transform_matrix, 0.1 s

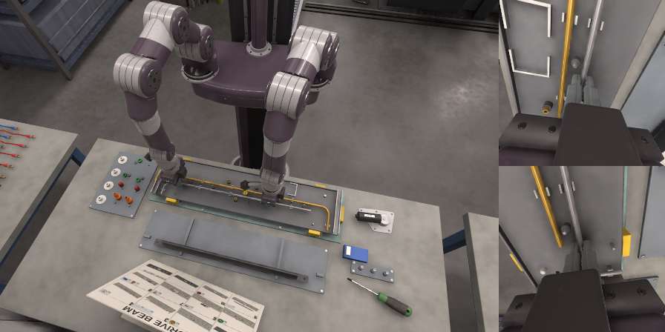R 354 -262 50, -1 0 -100, 99 -11 -1, 7. L 394 89 49, -1 0 -100, 99 -11 -1, 7. Base. Camera 805 87 1015, -49 -8 -87, -12 99 -2
right matrix: 0.113 0.994 -0.006 0.354 0.994 -0.113 -0.001 -0.262 -0.002 -0.006 -1.000 0.050; gripper: 0.007
left matrix: 0.114 0.993 -0.009 0.394 0.993 -0.114 0.001 0.089 0.000 -0.009 -1.000 0.049; gripper: 0.007
base: 0.000 0.000 0.000

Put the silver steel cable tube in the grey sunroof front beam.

right matrix: 0.115 0.993 -0.004 0.353 0.993 -0.115 -0.001 -0.262 -0.002 -0.003 -1.000 0.045; gripper: 0.000
left matrix: 0.116 0.993 -0.009 0.394 0.993 -0.116 0.002 0.089 0.001 -0.009 -1.000 0.045; gripper: 0.000
